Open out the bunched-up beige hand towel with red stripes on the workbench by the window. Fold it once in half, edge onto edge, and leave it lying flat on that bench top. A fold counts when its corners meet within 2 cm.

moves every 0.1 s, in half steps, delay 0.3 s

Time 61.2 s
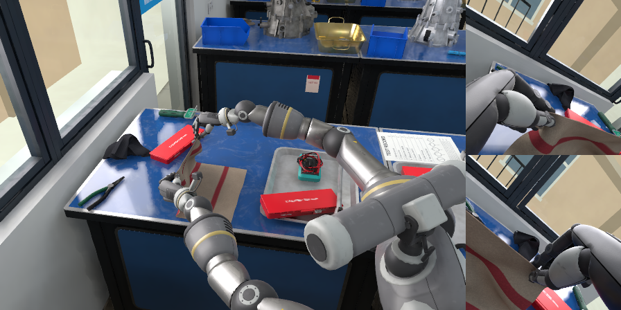C536 R471678529455589512415454524000t514530606i521541605m505541605r491536547l482535542e582659489 L458678473506523597600500494000t511467606i518458606m503459606r490462603l477460592e513669359

R520494490499500497500 L520496487483502507500e476476473
R527490486 L528494483475502510500
R531492486 L534498481469502509500
R536498486499500497500 L537502483468502511500
R540504486 L536506484467502513500
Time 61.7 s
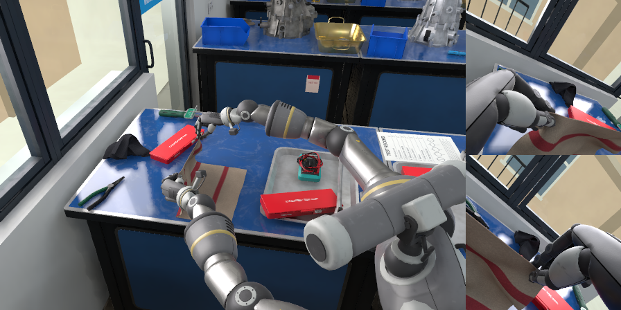C536 R475676528456589512414455524000t514530606i521541605m505541605r491536547l482535542e586658490 L462678471505534594600504493000t511467606i518458606m503459606r490462603l477460592e509665354

R541512489497500496500 L539514488468502516500
R543520490498500495500 L543520490470502516500
R542528491 L542524491472500516500e501496503
R540530491499498497500 L540526491474500516500e505502504
R539534492498498495500 L541530493479500516500e505514504
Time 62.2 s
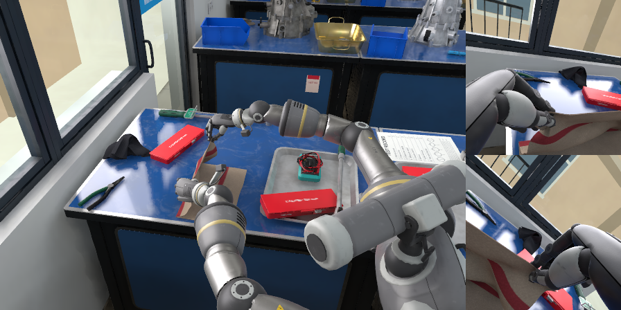C536 R485678524459591511413457524000t514530606i521541605m505541605r491536547l482535542e598655491 L473682467500561579598514489000t511467606i518458606m503459606r490462603l477460592e507657351

R537536492498500495500 L539534492483500516500e505526504
R535542492498500495500 L538540494483500516500e506536505
R535542492498500495500 L537538493485500517500e508538506
R532536493 L536532495489500514500e509538504
R525530494499500497500 L527526495489500513500e509536504
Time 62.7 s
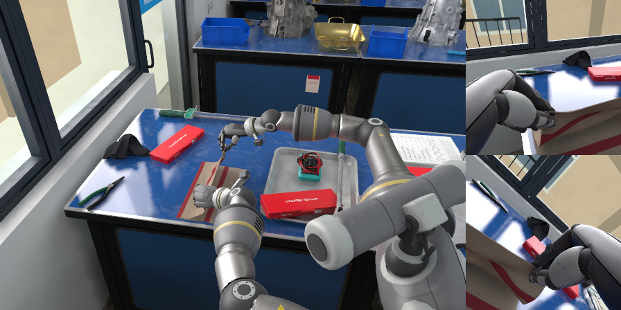C536 R496688522463592510411461524000t514530606i521541605m505541605r491536547l482535542e608652490 L483691464489575566595527486000t511467606i518458605m503459606r490462603l477460592e508662353

R514518498 L515516496e505522503
R505508498
hold
hold
hold
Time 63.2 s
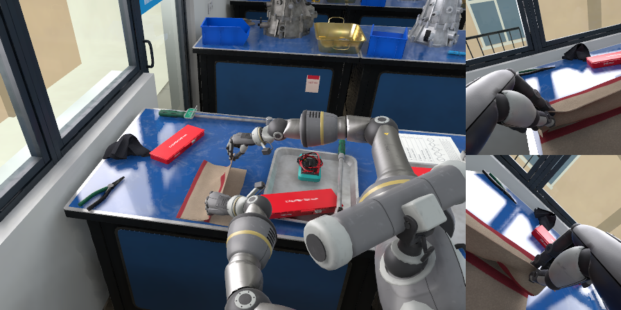C536 R501694521464593510410463525000t514530606i521541605m505541605r491536547l482535542e612650490 L489697463482578560593534483000t511467606i518458605m503459605r490462603l477460592e510669354

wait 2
R500502500 L500502500
R502512501 L503510499499500502500
R502526501 L505518498
R503534499 L505522498501500503500
R504536500 L505524498501500503500e506528496
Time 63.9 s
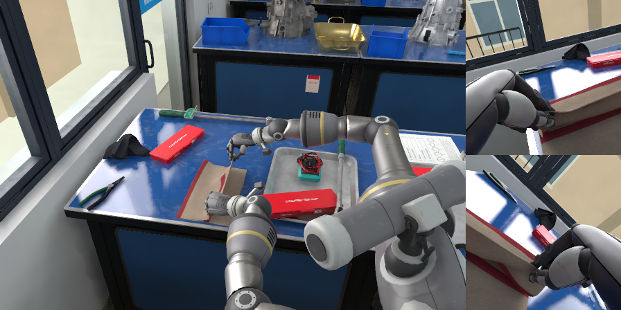C536 R501695521465593510410463525000t514530606i521541605m505541605r491536547l482535542e612651490 L489698463482578560592534483000t511467606i518458605m504459605r490462603l477460592e510670354

R507534499 L505524498501500503500e508532497
R507530499 L508524497501500503500e508530497
R511526496 L511522496
R513522495 L512520497
R514516498 L514518498
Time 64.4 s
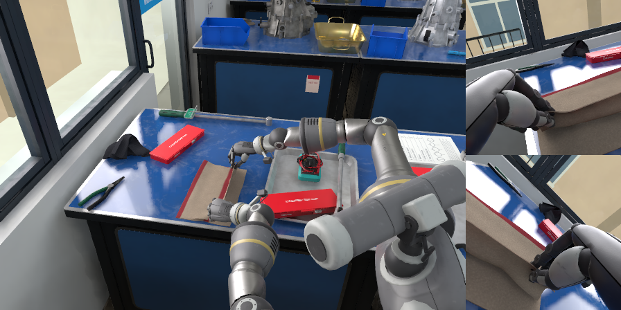C536 R503704520464593510410463525000t514530606i521541605m505541605r491536547l482535542e611651490 L491704463480577560592537484000t511467606i518458605m504459605r490462603l477460592e512676354

R514516498 L514516498e506522496
R510510498 L508510497e504520495
hold
hold
hold
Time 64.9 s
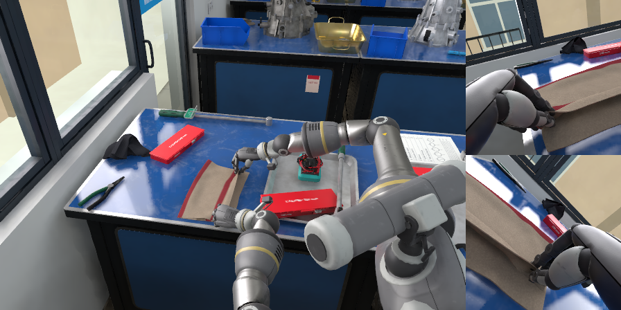C536 R506709520464593510410463525000t514530606i521541605m505541605r491536547l482535542e613650489 L494709462480577560591537484000t511468606i518458605m503459606r490462603l477460592e513681353

hold
R494486504 L495488502502500496500
R487468505 L488472503504502491500
R482454505 L482458505507502486500
R479446506 L479450506510502485500e487474494
R474444507 L474448507512502484500e483456494
R467444508499500502500 L468450507513502482500e483454494
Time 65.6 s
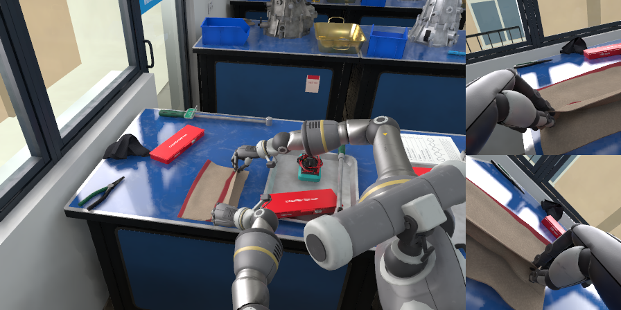C536 R504704520465593510410463525000t514530606i521541605m505541605r491536547l482535542e612650490 L492705463484577562593533484000t511468606i518458605m504459606r490462603l477460592e512680352

R460446509500500504500 L461452508517502484500e484454492
R457448510502500505500 L456454508519502485500e486464491
R453450510502500505500 L453456506520500485500e490472493
R450452511502500505500 L453460506522500486500e492472494
R449458513502500505500 L454466507522500486500e495480497
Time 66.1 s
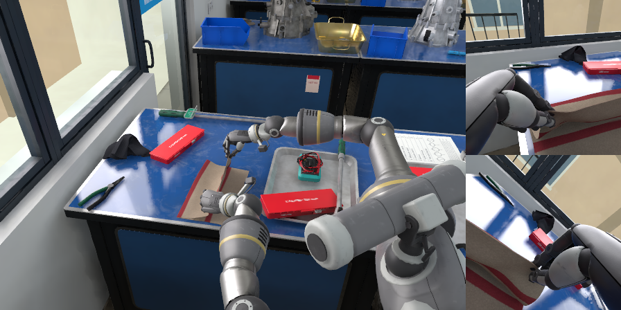C536 R497691522463592510411462525000t514530606i521541605m505541605r491536547l482535542e608652490 L485692465495571571597521486000t511468606i518458605m503459606r490462603l477460592e509670351

R449464513502500505500 L456472508522500486500e496486500
R447468512502500505500 L456478508522500486500e499488502
R447470512502500505500 L459480507521498488500e502496505
R450472511502500505500 L466482506520498490500e504504506
R453480510503502504500e448498493 L473488505518498491500
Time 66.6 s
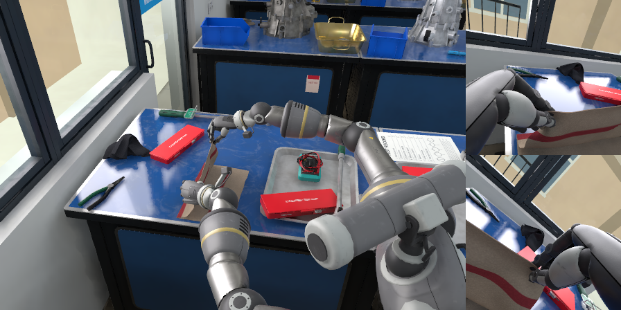C536 R481678525458590511413457524000t514530606i521541605m505541605r491536547l482535542e592657491 L472681468504553585599509489000t511467606i518458605m503459606r490462603l477460592e507663350

R455486509503502504500e451498492 L479494503514498494500
R458488509502500505500e452502490 L488496503511498496500
R461494508 L492500503509496495500e503500504
R461492508501500503500 L494500504509496495500
R463492507501500503500 L495500502508498497500
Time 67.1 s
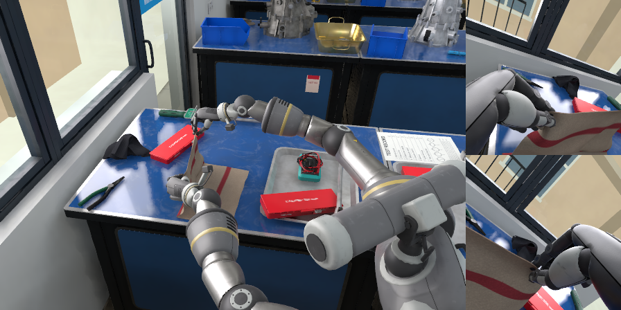C536 R469672528455588512415453523000t514530606i521541605m505541605r491536547l482535542e580658489 L464677470507539592600503491000t511467606i518458606m504459606r490462603l477460592e508664352

R469494505501500503500 L495502502506498496500
R482498505
R495500502
hold
hold
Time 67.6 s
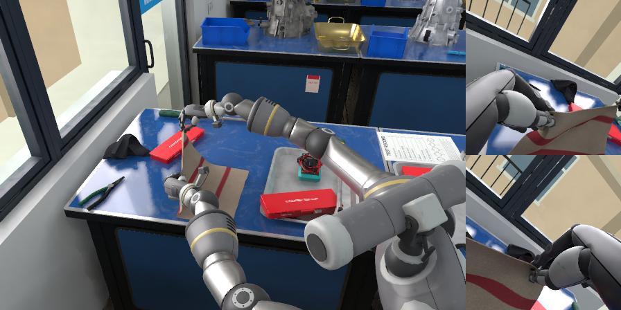C536 R458670529453587512416451523000t514530606i521541605m505541605r491536547l482535542e566658485 L462676471506531595600499494000t511467606i518457606m504459606r490462603l477460592e509665354

hold
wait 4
R518502500501502498500 L500502496497500501500
R538506496499502497500 L499504493494502504500
R550508493498500495500 L499504493493502505500
R555510491499500493500 L500504491491502505500
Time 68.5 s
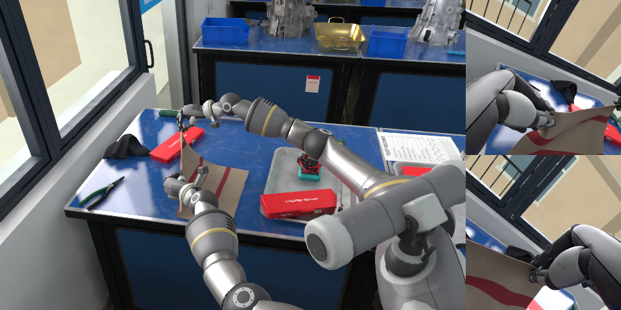C536 R458670529453587513416451523000t514530606i521541605m505541605r491536547l482535542e568658485 L462676471506531595600499494000t511467606i518457606m504459606r490462603l477460592e509665354

R554518490497500492500 L503508493487502505500
R552524490496500494500 L510510494483502507500
R547530490498498495500 L518512495478502509500e494472495
R547532490498498495500 L526514493474502512500e494470495
R553532488498500495500 L537516492472502516500e496476494
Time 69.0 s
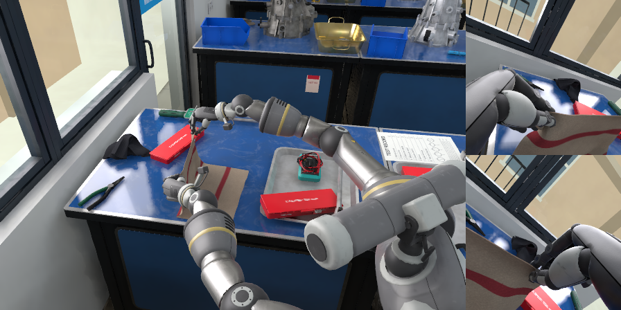C536 R471673527457590512414456524000t514530606i521541605m505541605r491536547l482535542e583658490 L462677469506540591600503493000t511467606i518457606m503459606r490462603l477460592e508662352

R558532486 L550520489472502517500e496490494
R560534487499500497500 L554524489472500517500e497504496
R556538485 L552530490473500518500e500506500
R551540487 L548532492476500517500e503518504
R548540488498500499500 L546532491481500517500e505526504
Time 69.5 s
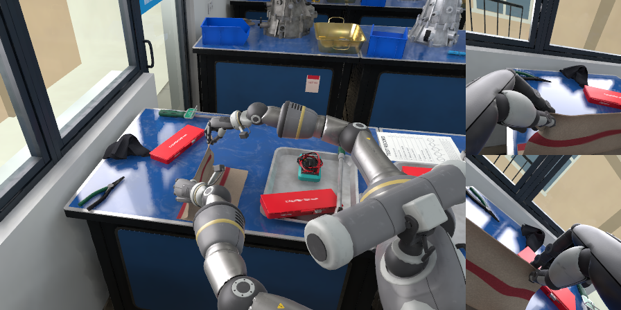C536 R485681524460591512412459524000t514530606i521541605m505541605r491536547l482535542e599655491 L472683467500562579598514489000t511467606i518457606m504459606r490462603l477460592e507658351

R544544488 L542538491482500518500e507536503
R538544490 L539540492484500519500e509536504
R536538491 L537536493488500516500e511534505
R530530492 L531528495489502513500e509532504
R516518494 L517516497e505522503
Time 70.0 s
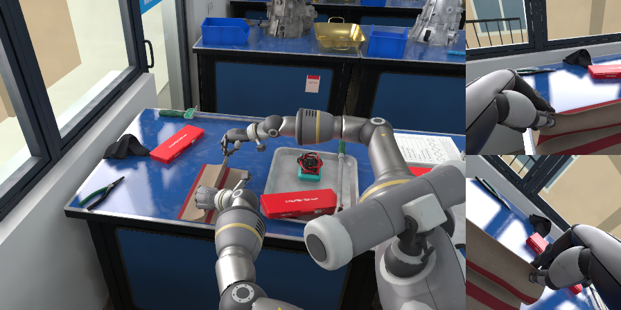C536 R498692521461591511412460525000t514530606i521541605m505541605r491536547l482535542e611651490 L484693464488575565595528486000t511467606i518458606m504459606r490462603l477460592e508665353

R505508498 L505506498497500501500
hold
hold
hold
R507510499500504500500 L505510498501500503500
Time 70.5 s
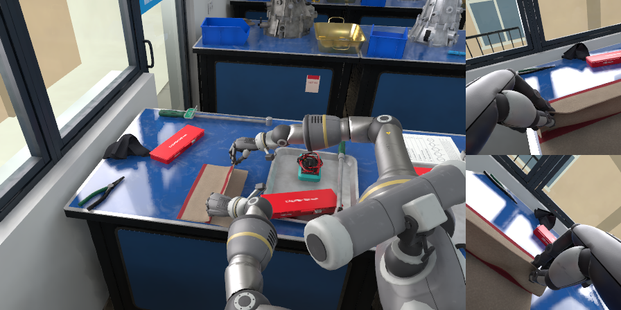C536 R503698519461592511412460525000t514530606i521541605m505541605r491536547l482535542e614649489 L489698463482578560593534483000t511467606i518458606m504459605r490462603l477460592e510669353

R515518496500508500500 L513518495
R519522494501510503500 L518522495500500504500e506530496
R519522494501510503500 L518522495500500504500e509540495
R516524494501510503500 L516524494501500503500
R513522495501510503500 L512520495
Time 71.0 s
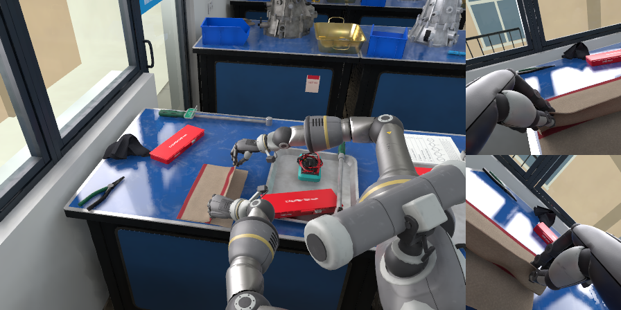C536 R505700519462591512413460528000t514530606i521541605m505541605r491536547l482535542e616649489 L491700462481578560592535483000t511467606i518458606m504459605r490462603l477460592e510673353

R512520497501508503500 L511518496
R512518499499506502500 L512520499
R508518497500506500500 L507518499
R505516498500504500500 L504516500e507518499
L503510499e505516498
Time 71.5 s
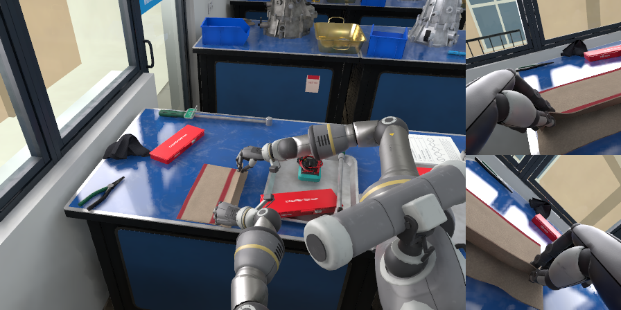C536 R509706518460590517417457535000t514530606i521541605m505541605r491536547l482535542e619651488 L495706461480577560591537483000t511467606i518458605m504459606r490462603l477460592e512679352

R500502500
hold
hold
L500502500
Lt503480494
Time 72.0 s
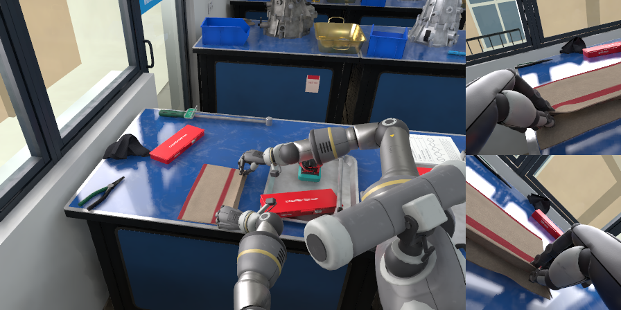C536 R510708517461590517418457537000t514530606i521541605m505541605r491536547l482535542e619651488 L496709461480577560591537483000t511468606i518458605m504459606r490462603l477460592e513682352

R502500501t500511496i499498499m500499498r500499501l500500501 L503500499t503487496i500504498m500499499r499495500l498495501
Rt499498498i501510501m500511500r500497503l501499504 L505500498t502503499i501491501m500488500r499482502l497486501
R503500499t499488499i501518500m500519500r500498507l501498506 L505500498t502514499i500482501m500483500r500479500l499478500
R503498499t498486499i500521500m500519500r500499505l500499504 L505498498t502517498i499479501m500481500r500480500
R503498499i499514499m500512500r500500503 L505496498i499483499r501490498l501490499
R503496499t500501500i498499499m500498500r500500502l500500501 L505496498t500497499i500501498m500504500r501505499l501506499
R503490499t500502501i499497500m500498501l501499502 L506490496t500494500m500507500r501507499l501505499
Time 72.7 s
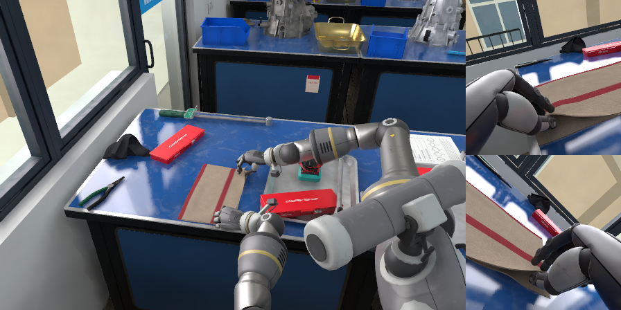C536 R511708517461590517418457537022t513522604i522556606m505557605r492534553l482533548e620651488 L497709460480577560591537483021t513477605i518445607m503443605r489442603l475441593e513682352

R504480500t500499500i499501500m500502500r500500502 L506482492t500497500i500504499m500503500r500502500l501500500
R506468501t500495500i500506500m500506500 L506472487t500505500i500496500m500495500r500494500l501492500
R506462501i500505500l500500501 L507466486t500508500i500492500m500492500r500492500l500491500
R506464501 L507466486e487480489
R504468500 L506470487
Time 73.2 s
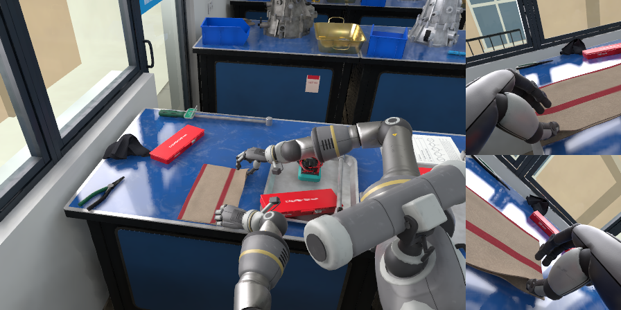C536 R512704517460590517418457537031t512518605i520561605m505561605r492534555l482532550e621649487 L499705459480577560591537483024t513479604i517443605m503442605r490442602l477440592e511681351

R502478501 L503482493
hold
L500500500
hold
R501498498 L501498498
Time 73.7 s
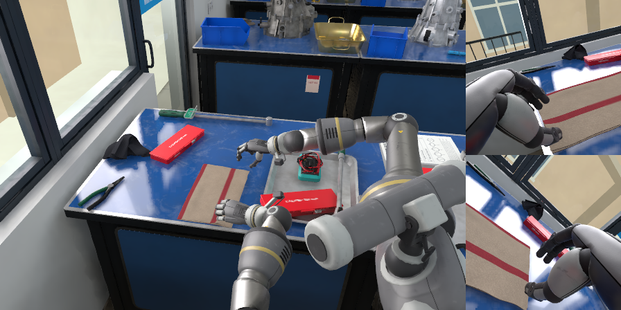C536 R513697518461590517418457537036t513515605i520564605m505564605r492534555l482533550e623646486 L500698456480577560591537483036t513485605i518436605m503437605r490436602l477434592e509678349

R504490497 L498490490501500498500
R506478496499498497500 L499480479505502494500
R514460494499496493500e512476493 L500464464508502488500e478486463
R520444492498494490500e519466489 L499454453510502485500e467464448
R520434490496492489500e518460486 L498444445511504483500e463452440
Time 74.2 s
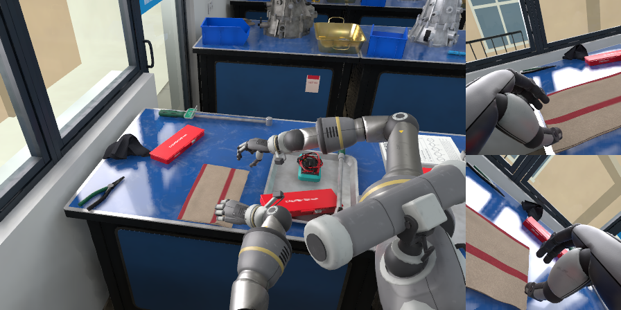C536 R513695517461591517417458536036t513515605i520564605m505564605r492534555l482533550e624645486 L500696454482577562592535484036t513485605i518436605m503437605r490436602l477434592e508678346

R520432487496490489500e518464486 L498442441511504481500e466450432
R520430485495490491500e518476486 L497442438512504479500e473460431
R522430486495490491500 L498440439512504479500e480476430
R520432487496490489500 L499444442511504481500e487486436
R519438489496492489500 L497448447511504483500
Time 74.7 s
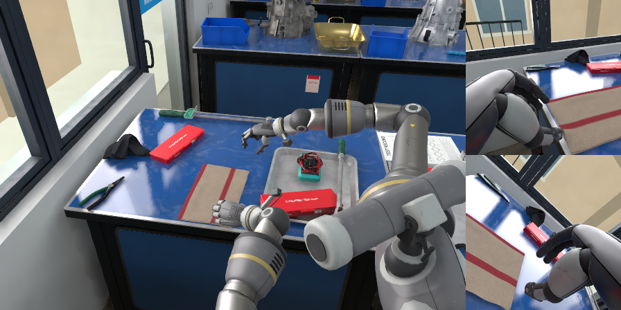C536 R518679514468594512412466532036t513515605i520564605m505564605r492534555l482533550e628637483 L500683441494572569596523484036t513485605i518436605m503437605r490436602l477434592e501669334

R515452492497494492500 L498458459507504486500
R512466495498496495500 L499470470504502491500
R505484498 L498486486
R502496501498500499500 L498496495501500498500
L500500500
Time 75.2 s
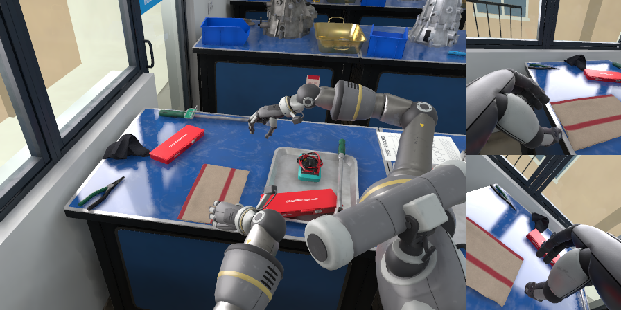C536 R524663511476597507407475525036t513515605i520564605m505564605r492534555l482533550e631634481 L500668426508565576598509482036t513485605i518436605m503437605r490436602l477434592e497664316

R498500499
hold
R500500500
hold
hold
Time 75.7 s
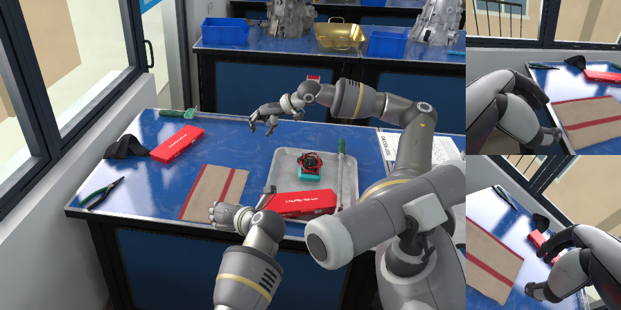C536 R524662511476597506407475526036t513515605i520564605m505564605r492534555l482533550e631634481 L500668426508564576598508482036t513485605i518436605m503437605r490436602l477434592e497664315

hold
hold
hold
hold
hold
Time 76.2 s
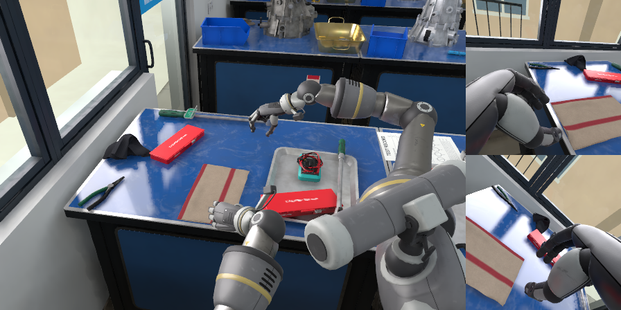C536 R524662511476597506407475526036t513515605i520564605m505564605r492534555l482533550e631634481 L500668426508565576598508482036t513485605i518436605m503437605r490436602l477434592e497664315

hold
hold
hold
hold
hold
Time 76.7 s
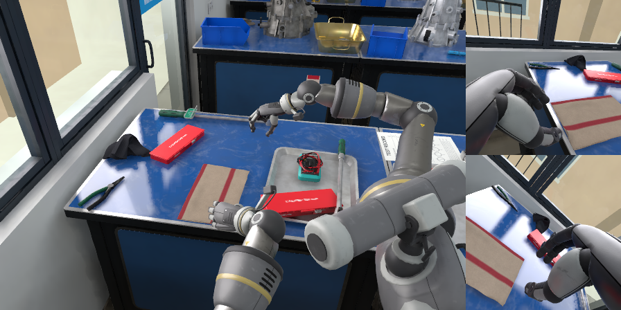C536 R524662511476597506407475526036t513515605i520564605m505564605r492534555l482533550e631634481 L500668426508565576598508482036t513485605i518436605m503437605r490436602l477434592e497664315

done
